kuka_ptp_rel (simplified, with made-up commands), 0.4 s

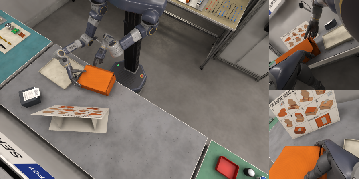R joints 19 41 -15 67 56 -89 25, 572 -109 96, -34 78 -52, 91 11 -41, 96, tips 15 -12 123, 24 107 124, 7 110 125, -10 40 66, -21 39 60. L joints -30 78 -122 92 34 -102 145, 350 -125 20, 36 -6 -93, -93 -12 -35, 96, tips 15 12 123, 23 -104 125, 6 -104 125, -10 -40 67, -21 -39 59. Torso joints 601. Base. Camera 955 482 1183, -41 -15 -90, -45 89 5

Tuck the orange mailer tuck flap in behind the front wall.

R: PTP_REL {A1 -2.46, A2 8.71, A3 -0.58, A4 -10.23, A5 -0.10, A6 -6.46, A7 7.27}
R: SET_middle({middle_x -0.5, middle_y -3.3, middle_z -0.2})
L: PTP_REL {A1 3.55, A2 6.15, A3 2.91, A4 4.17, A5 3.17, A6 0.05, A7 -3.58}
L: SET_middle({middle_x 0.1, middle_y -2.6, middle_z 0.3})
SET_torso({t1 -4.5})
